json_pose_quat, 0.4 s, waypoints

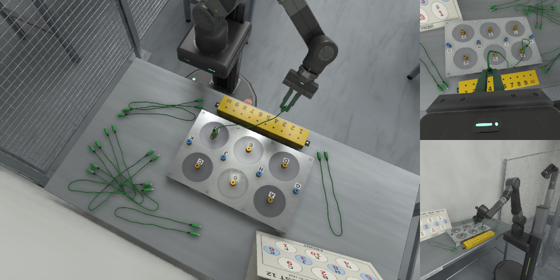R 323 425 228, 62 -15 -77, -9 -99 12, 12. Base. Camera 909 418 1195, -34 -17 -93, -44 90 0
{"arm": {"position": [0.323, 0.425, 0.228], "rotation": [0.073, 0.939, -0.023, 0.334], "gripper": 0.012}, "base": [0.000, 0.000, 0.000]}

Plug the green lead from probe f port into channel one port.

{"arm": {"position": [0.311, 0.524, 0.113], "rotation": [0.046, 0.926, -0.163, 0.339], "gripper": 0.000}}
